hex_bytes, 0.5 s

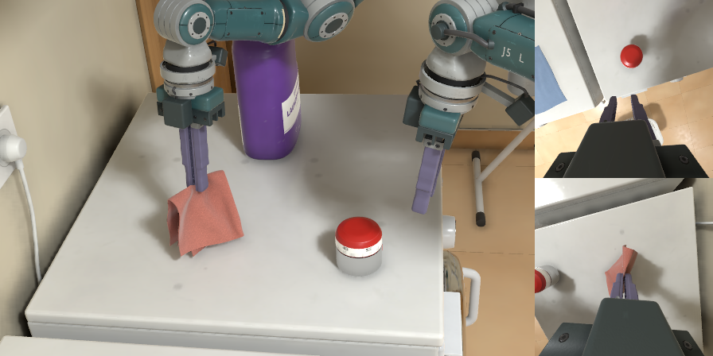R -149 639 923, -5 99 -10, -88 0 47, 3. L 139 595 798, -15 99 6, 38 0 92, 26. Camera 749, -5 57 82, 100 8 0

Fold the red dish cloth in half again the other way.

7FF77C80E4DA80F7A6FFF800800800800800800AE5
